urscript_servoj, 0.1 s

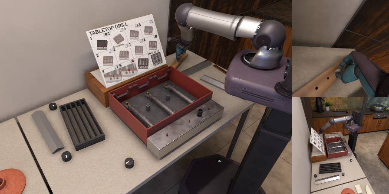R joints 9 90 -48 71 111 19 -44, 562 -399 51, 6 4 -100, 49 -87 0, 2, tips 15 32 124, 16 56 126, 7 44 67, -10 41 60, -21 41 54. Torso joints 866. Base. Camera 57 907 833, 39 -67 -64, -86 -51 1
servoj([0.1543, 1.5733, -0.8369, 1.2421, 1.9414, 0.3270, -0.7734])
rq_move(249)
set_thumb([0.015, 0.032, 0.124])
set_index([0.016, 0.056, 0.126])
set_middle([0.007, 0.044, 0.067])
set_ring([-0.010, 0.041, 0.060])
set_little([-0.021, 0.041, 0.054])
set_torso([0.866])
set_base([0.000, 0.000, 0.0000])

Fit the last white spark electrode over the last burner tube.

servoj([0.1459, 1.5597, -0.8536, 1.2562, 1.9217, 0.3428, -0.7518])
rq_move(254)
set_thumb([0.015, 0.038, 0.123])
set_index([0.016, 0.051, 0.124])
set_middle([0.007, 0.043, 0.067])
set_torso([0.867])
set_base([0.000, 0.000, 0.0001])
